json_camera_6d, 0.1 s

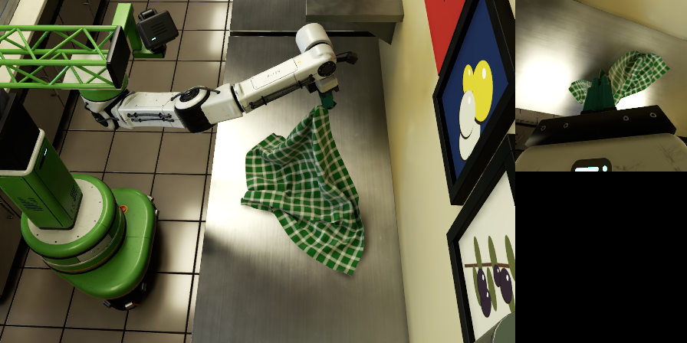R 196 -197 1434, 26 53 81, 37 72 -59, 3. Camera 2339, -5 -54 -84
{"arm": {"position": [0.196, -0.197, 1.434], "rotation": [0.891, -0.454, 0.012, 0.372, 0.715, -0.592], "gripper": 0.003}}

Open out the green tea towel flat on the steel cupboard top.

{"arm": {"position": [0.176, -0.231, 1.397], "rotation": [0.856, -0.516, 0.039, 0.431, 0.670, -0.604], "gripper": 0.006}}
